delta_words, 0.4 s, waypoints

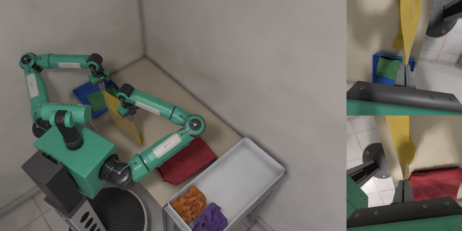R -232 1238 942, 0 100 -1, 77 0 64, 2. L -422 1241 1169, 0 100 0, -77 0 -64, 2. Base. Camera 1543, 0 79 61, 100 0 0

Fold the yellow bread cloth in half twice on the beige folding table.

R up 32 open 3 L left 1 up 32 tipaway 0 close 2 B500500500
